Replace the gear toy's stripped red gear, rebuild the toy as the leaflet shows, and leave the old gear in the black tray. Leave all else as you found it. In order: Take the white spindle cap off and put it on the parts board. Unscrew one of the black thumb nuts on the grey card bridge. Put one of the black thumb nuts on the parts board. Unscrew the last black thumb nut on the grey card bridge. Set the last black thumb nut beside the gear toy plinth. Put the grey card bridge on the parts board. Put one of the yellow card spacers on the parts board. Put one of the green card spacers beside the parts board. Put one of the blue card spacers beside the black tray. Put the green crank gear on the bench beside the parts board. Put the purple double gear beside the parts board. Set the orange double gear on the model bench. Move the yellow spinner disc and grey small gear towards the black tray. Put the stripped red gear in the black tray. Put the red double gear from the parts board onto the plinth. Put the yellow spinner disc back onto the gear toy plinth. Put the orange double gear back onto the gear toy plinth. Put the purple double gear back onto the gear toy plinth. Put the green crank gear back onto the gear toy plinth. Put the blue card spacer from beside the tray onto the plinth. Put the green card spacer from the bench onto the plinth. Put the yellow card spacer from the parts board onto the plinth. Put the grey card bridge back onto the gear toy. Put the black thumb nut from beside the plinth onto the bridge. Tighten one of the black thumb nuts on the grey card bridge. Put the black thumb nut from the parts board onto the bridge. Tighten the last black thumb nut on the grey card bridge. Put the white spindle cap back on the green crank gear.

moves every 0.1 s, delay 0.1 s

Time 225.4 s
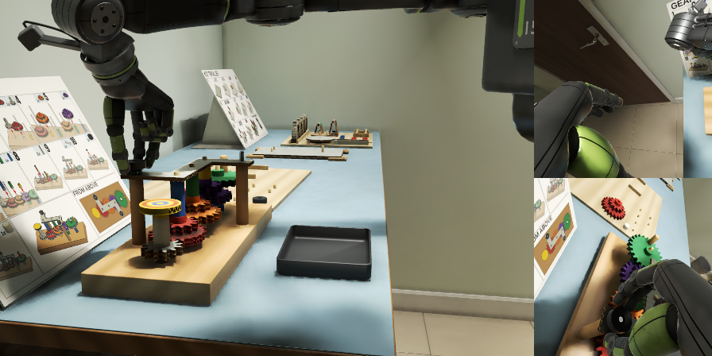C512 R453534445500600500534500594033t515523624i524571626m506571625r490540566l479539560e503474467 L507459396500600499594500535096t515512623i521394624m504394625r487393622l472396602e551443339

hold
Rt500503500i500497500m501498500
R502498499500498500500t500505500i500494500m501496500
R503498499500497500500t500505500i500494500e500497500
R503499500500496500500t500504500i500496500m500496500e500495501
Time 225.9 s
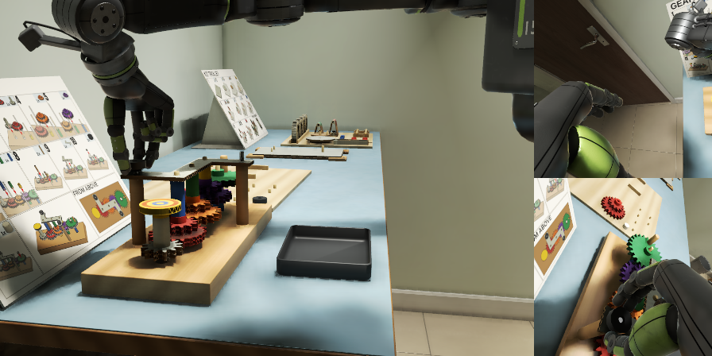C512 R453534445500600500533500594028t515526624i524568626m507569625r490540566l479539560e503474467 L508459396500600499594500535096t515512623i521394624m504394625r487393622l472396602e551443339

R503499500500495500500t500502499m499500500e499498500
R503498499500481500500t500509498i499496499m499498499r500500499l500501498
R502498499500461500500t501515496i499493498m500495498r500500497l501500497
R502498500500450500500t500517495i499491497m500494498l501500497
R502498500500448500500t500517495i499489497m500493498r500500497l501500497e504487539
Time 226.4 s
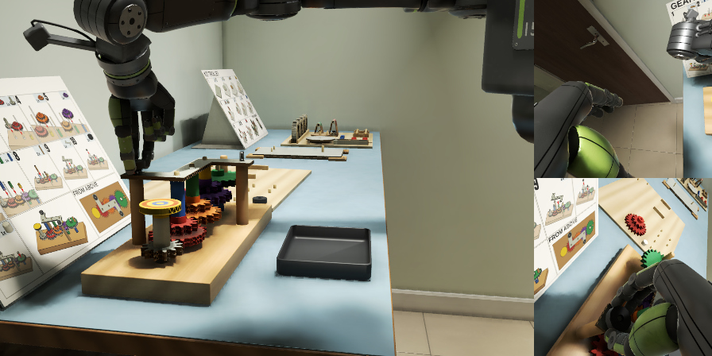C512 R453534445500600500490500600022t516529624i524566626m506566624r490540564l479539557e503470479 L507459396500600499594500535096t515512623i521394624m504394625r487393622l472396602e551443339

R502498500500448500500r500500497
R502498500500447500500r500500497l500500498e509490541
R502498500500447500500r500500497l500500498
R503498499500447500500
R503498499499447500500r500501497l500501498e518498542
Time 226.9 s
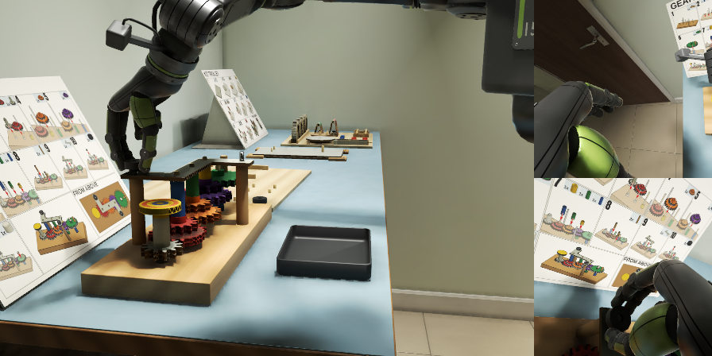C512 R453534445500600501411500545022t516529624i524565626m506566625r491540559l479539554e509465502 L507459396500600499594500535096t515512623i521394624m504394625r487393622l472396602e551443339

R502498499499447500500
R502498499500452500500
R502499499500459500500r499501499l500501499e511495517
R502499500499463499500
R502499500499466499500
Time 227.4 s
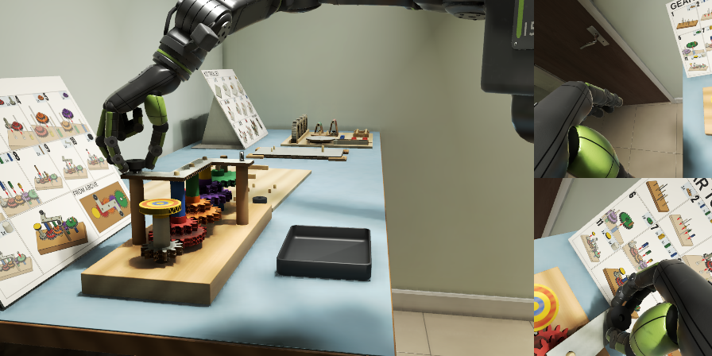C512 R453534444499600501406500465021t514530624i524565626m506566625r490541557l479541552e516464515 L507459396500600499594500535096t515512623i521394624m504394625r487393622l472396602e552443339

R502499500499468500500t503515496m500491497r500501499l500501499
R502498500499470500500
R502498499500470499500
R502499499500467499500e494524492 Le499500501
R502498499500465499500e493533488
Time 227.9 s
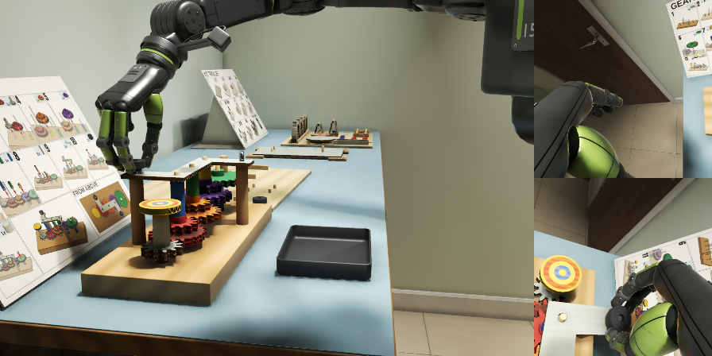C512 R453534444499600501443500418021t515529624i524565626m506566625r490542556l478542551e517466517 L507459396500600499594500535096t515512623i521394624m504394625r487393622l472396602e552443339

R502499499500462499500t503514496i498490497m500494498r500501500
R502499499500456499500i498491497
R502499499500452499500t502513496
R502499499500453500500
R502499499500456500500t502516495i499490497
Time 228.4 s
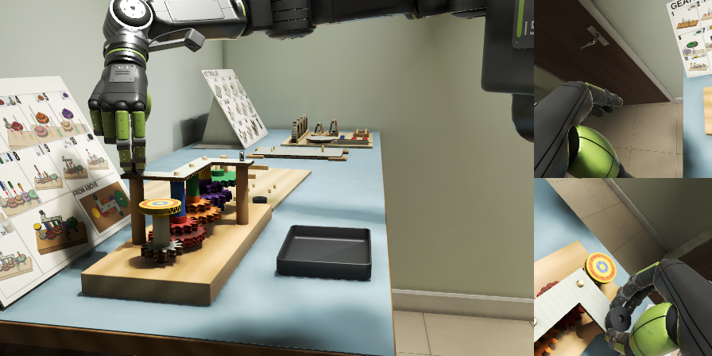C512 R453534444500600501518501402022t515528624i524565626m506565625r490543556l478542551e510478503 L507459396500600499594500535096t515512623i521394624m504394625r487393622l472396602e551443339

R502498499500470500500t502517495m500494498
hold
R502498500501498500500t501518495
hold
hold
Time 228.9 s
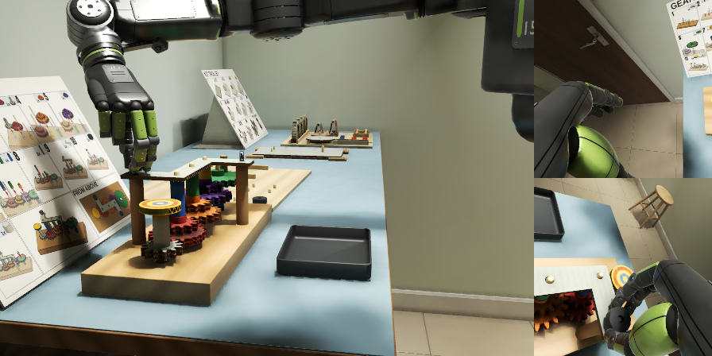C512 R453534444500600499558499418022t516528624i524564625m506565625r490543556l478542551e505478487 L507459396500600499594500535096t515512623i521394624m504394625r487393622l472396602e551443339

R502499500500502500500t501515496i499492498m500495498
R502499500500503500500t500506498i499497499m500498499
R503499500500504501500t500499500i500501500m500501500
R503499499500507501500t500497500i500503500m500502500
R502499500501524500500t501496500i500505500m500504500
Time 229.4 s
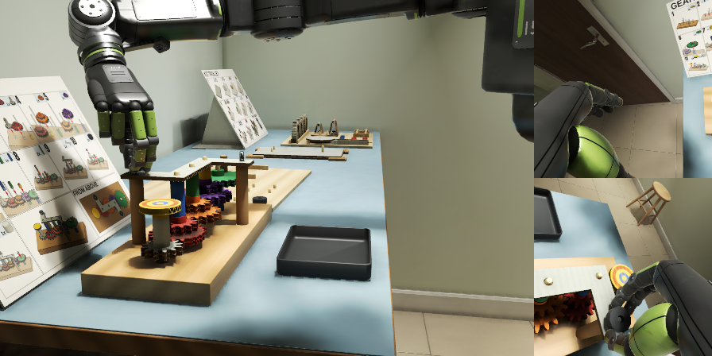C512 R453534444500600500555500416024t515527624i524565625m506565625r490543556l478542551e505479489 L508458396500600499594500535096t515512623i521394624m504394625r487393622l472396602e551443339

R502499500501541500500t501497500m500504500e514498547
R502498501499547501500i500503500m500502500
R503497500499547501500t500499500m500501500r500499502l500499501e520491543
R503498499499545500500t499500500r500498506l501498505
R502498498499540501500r500499504l500498504e512486522
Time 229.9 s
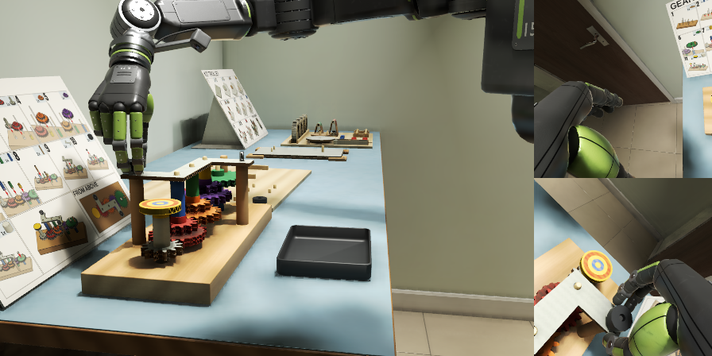C512 R453534444500600501481501402032t516523624i524571625m506570625r490542557l478541551e515475514 L508458397500600499594500535096t515512623i521394624m504394625r487393622l472396602e551443339

R502499499499535501500m500501501
R502499499499533500500r500500502l501498503
R502498499500532500500
R502499499500533500500r500500502
R502498499500533500500r500500502l500500501e497493496
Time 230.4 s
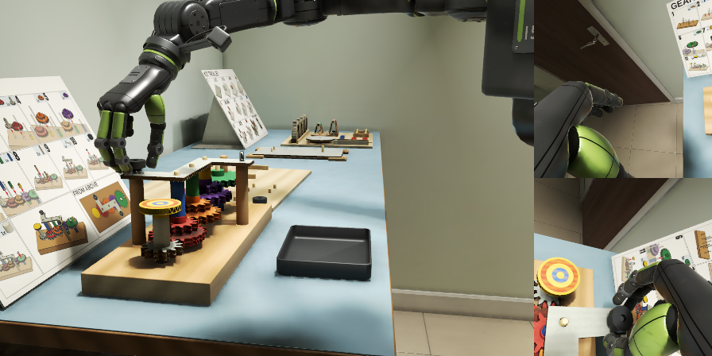C512 R453535444500600501429500429033t515523624i524571625m506571626r490541562l479538557e518470518 L508458396500600499594500535096t515512623i521394624m504394625r487393622l472396602e552444339

R501498499500535500500l500500501
R500498499500540501500r500500502
R501499499500544501500l500501501
R501498499500549500500r500499501e482498468
R501499499500554500500r500499501l500501501
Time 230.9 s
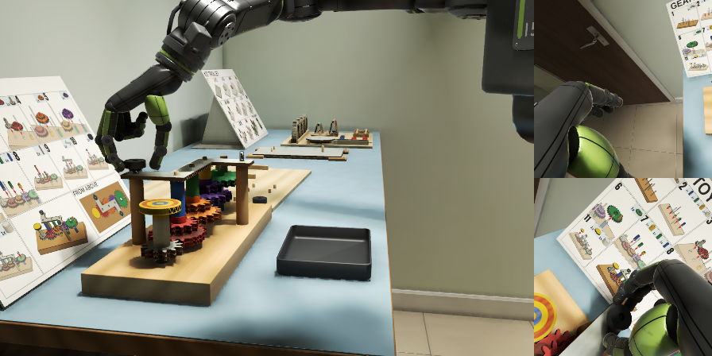C512 R453534444500600500400500493033t515523624i524571625m506571626r490541565l479538558e514469513 L507459396500600499594500535096t515512623i521394624m504394625r487393622l472396602e551443339

R500498498501557500500
R501499498501557500500e481505448
R502500499501541500500
R502499500501518499500
R502499501500504499500
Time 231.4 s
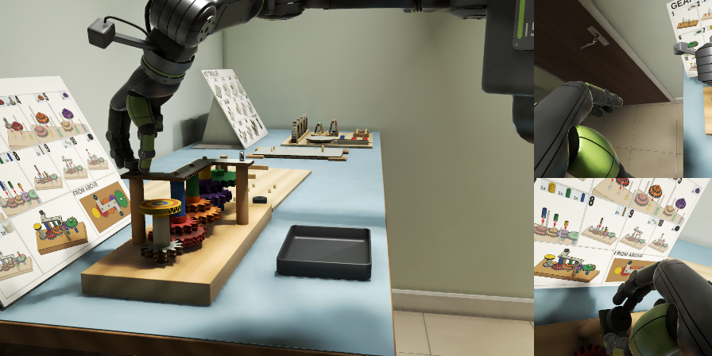C512 R453534444499600501439499579033t515523624i524571625m506571626r490540566l479539559e505470490 L507459396500600500594500535096t515512623i521394624m504394625r487393622l472396602e551443339

hold
Rt500502500i500497500m500497500
R502499499500499500500t500505500i500495500m500494500
R502499498500497500500i500495500m500494500
R501499499500496500500t500504500i500496500
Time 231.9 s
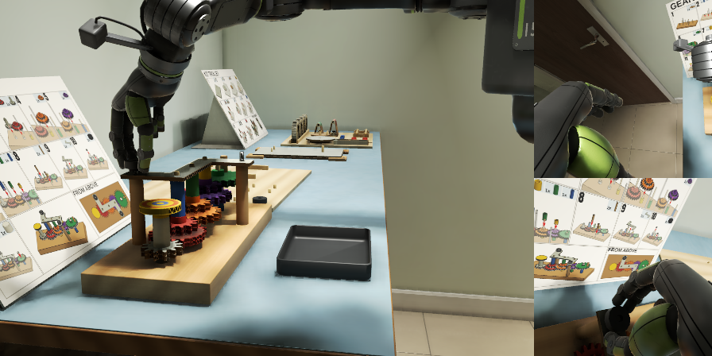C512 R453534445500600500439500579028t515525624i524568625m506568626r490540566l479539559e505470491 L508458396500600499594500535096t515512623i521394624m504394625r487393622l472396602e551443339

R501498500500496500500t500503499i499497499m500497498
R502497500500494500500t501509497i499495498m500495497r500500498l500500498
R502496500500491500500t501516496i498492498m500493497r500500497l501500497
R501495500500476500500t500516496i499492498
R501495500500458500500i499491498m500492498r500500497l501501497
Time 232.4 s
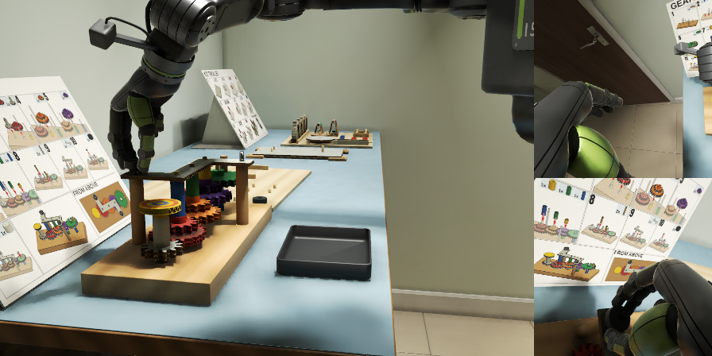C512 R453534445500600500431500572023t516528624i524566625m506565625r490540564l479539558e506470493 L507459396500600499594500535096t515512623i521394624m504394625r487393622l472396602e551443339

R501496500500448500500r500500497e517495541
R502496500500446501500l500500498e519496540
R502496500499449501500t500516495r500500497l500500498e519498534
R502496499499454500500e515495524
R502497499500458500500t500514496r500501497l500501498e511494516
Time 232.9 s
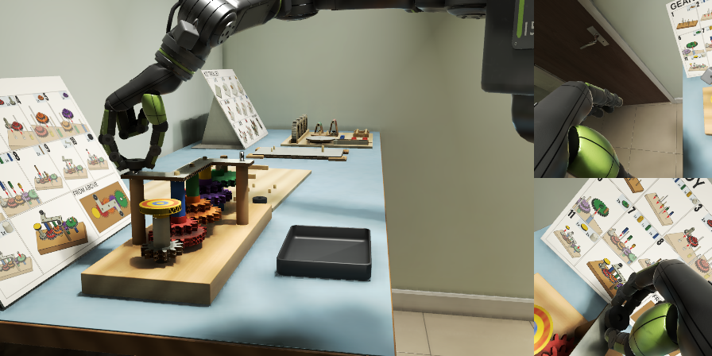C512 R452534445500600501402500482022t516529624i524566626m507565626r491540559l479540554e516468515 L507459396500600499594500535096t515512623i521394624m504394625r487393622l472396602e551443339

R502497499500462500500t500513496l500501498
R502496500499466500500i499492498m499493497
R501497500499468499500t500512497r499501499l500501499
R501497500499468499500
R502497500500467500500e496518493
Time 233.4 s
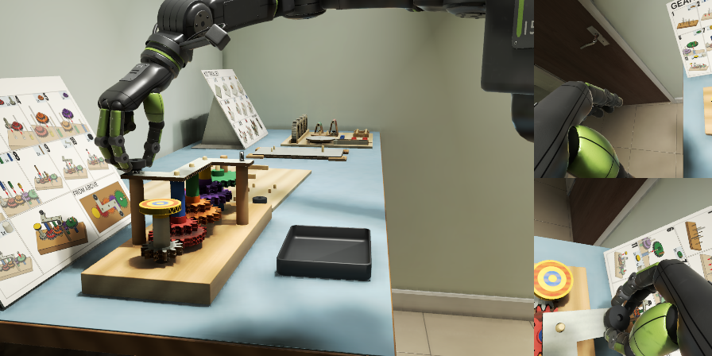C512 R452534444500600501435501424022t516529624i524566626m506565626r490541557l478541551e518469518 L507459396500600499594500535096t515512623i521394624m504394625r487393622l472396602e551443339

R502497500500467500500t500513496r500502499e492524488
R502498500500464499500e490528481
R501499499500457499500
R501501499500452499500
R501501499500451500500t501514496i498491497m500491497
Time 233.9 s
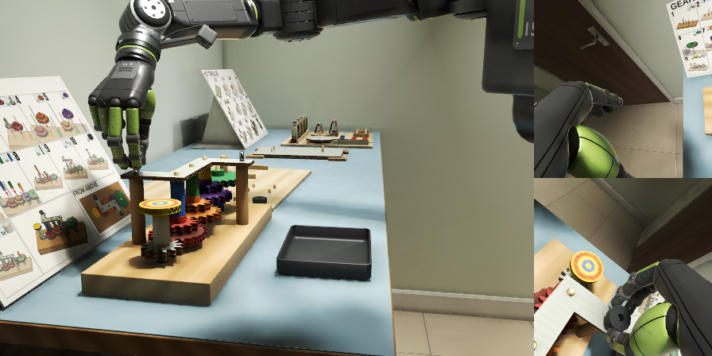C512 R453533444500600501493501400022t515529624i525566626m506565626r490543556l478542551e513479510 L508458396500600499594500535096t515512623i521394624m504394625r487393622l472396602e551443339

R502499499500454500500
R503498500500470500500
R503498500t502515496
hold
R502498501501500500500
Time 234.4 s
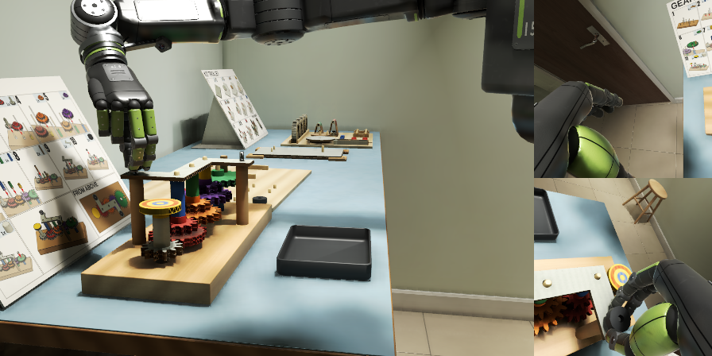C512 R453534444500600499553499415022t514528624i524565625m506565625r490543556l478542551e505480489 L507459396500600499594500535096t515512623i521394624m504394625r487393622l472396602e551443339

hold
hold
hold
R502498500
hold
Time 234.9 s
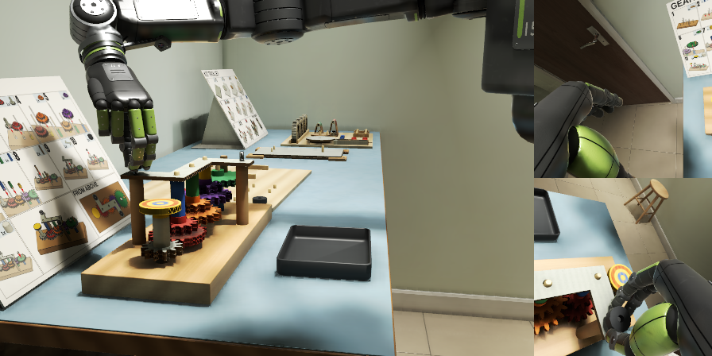C512 R453534444500600500554500416022t514528624i524565625m506565625r490543556l478542551e505480489 L508459396500600499594500535096t515512623i521394624m504394625r487393622l472396602e551443339

R502497499
hold
R501496499
R501494499
R502493500
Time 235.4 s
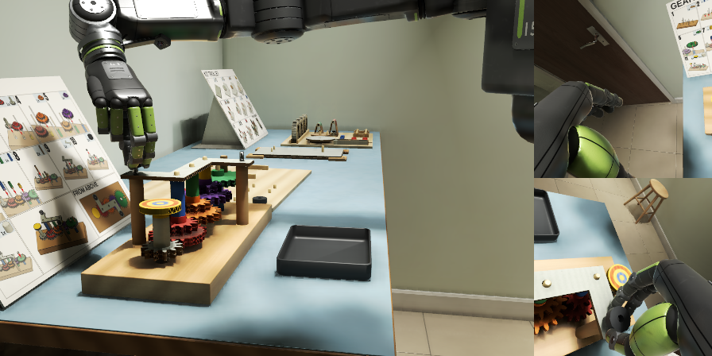C512 R453532444500600500553500415022t515528624i524565625m506565625r490543556l478542551e505479488 L508458396500600499594500535096t515512623i521394624m504394625r487393622l472396602e551443339

R503493500
R503495500
R502497499
hold
hold
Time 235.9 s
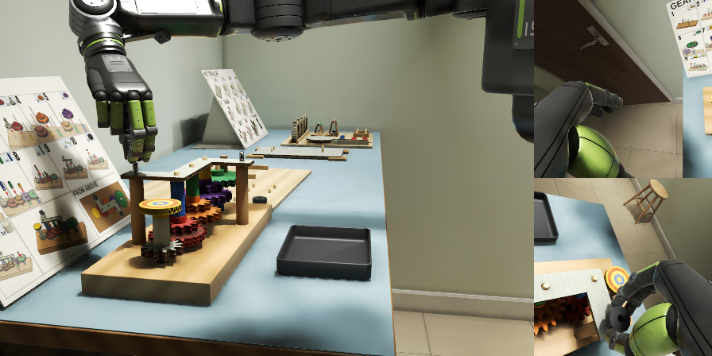C512 R453531444500600500553500415022t515528624i524565625m506564625r490543556l478542551e505479489 L508458396500600499594500535096t515512623i521394624m504394625r487393622l472396602e551443339

R502492499500505500500
R502487497500513501500
R500488492500527501500e507496528
R498492485500540500500e510496532
R495497475500546500500
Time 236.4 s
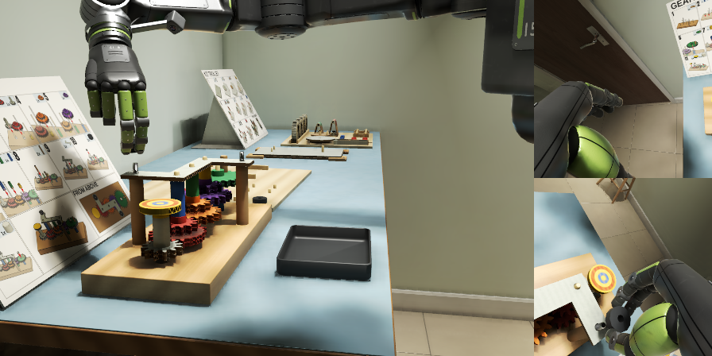C512 R452527441500600501526501403022t515528624i524565625m506564625r490543556l478542551e507477497 L507459396500600499594500535096t515512623i521394624m504394625r487393622l472396602e551443339

R493503468499546501500
R492510464499542501500
R492515465499538501500
R492519466500536501500e493496483
R491522468500536501500
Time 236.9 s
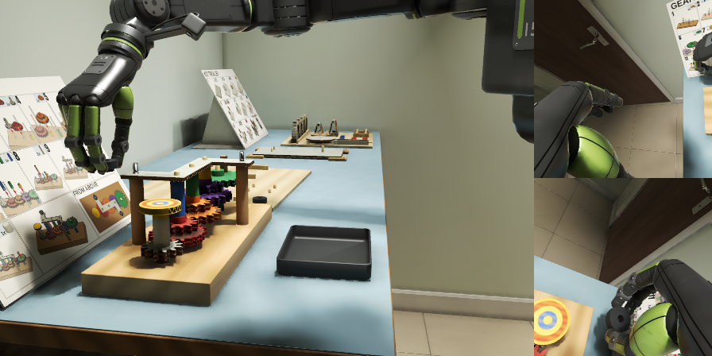C512 R446534423501600501444501417022t515528624i524565625m506564625r490543556l478542551e508476500 L507459396500600499594500535096t515512623i521394624m504394625r487393622l472396602e551443339

R490525469500535501500e490509467
R493532471500535501500e491519462
R495538473500536501500
R495542480500535502500
R495544487500532502500
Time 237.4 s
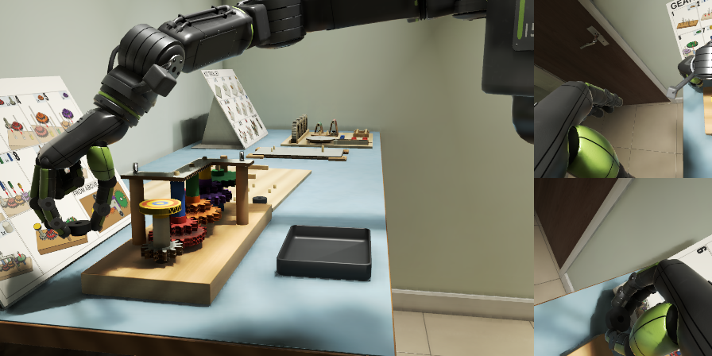C512 R442550410501600500407501464022t515528624i524565625m506564625r490543556l478542551e505482485 L507459396500600499594500535096t515512623i521394624m504394625r487393622l472396602e551443339

R497539493501525501500
R500531495501519501500
R501522498501511501500
R502516500
R502508501
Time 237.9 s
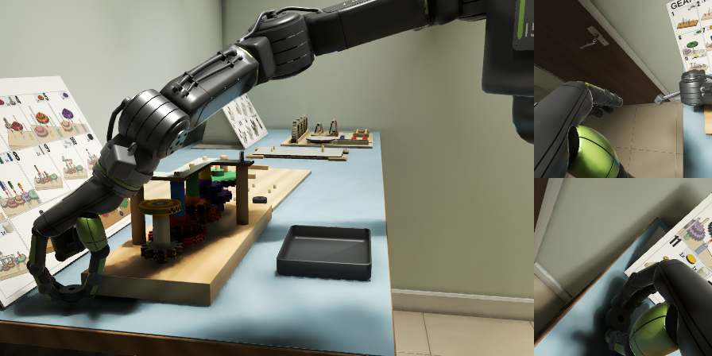C512 R440568407500600500400500499022t515528624i524565625m506564625r490543556l478542551e506493469 L508458396500600499594500535096t515512623i521394624m504394625r487393622l472396602e551443340

hold
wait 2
Rt501509498i499496499m500496499
Rt500501500i500499500m500499500
Rt500498500i500502500m500502500
Rt500496500i500504500m500504500
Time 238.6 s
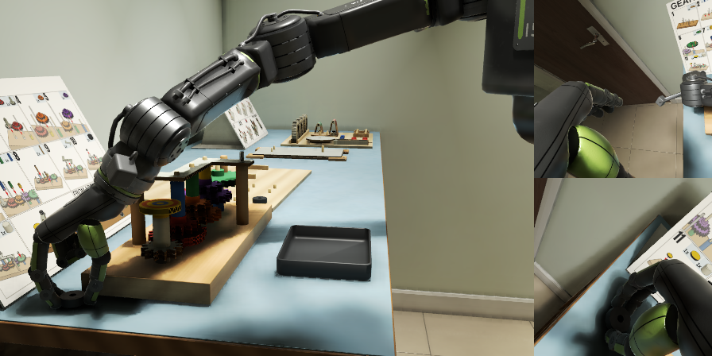C512 R440569407500600501400500499023t515528624i524566625m506565626r490543556l478542551e507494469 L508458396500600499594500535096t515512623i521394624m504394625r487393622l472396602e551443340

Rt500491500i500509500m500510500r500499502l500499501
Rt500489500i500509500m500512500r500498504l500498504
Rt500489500m501511500r500497505l500499503
Rt500493500i500504500m501507499r500499506l501499505
Rt500496500
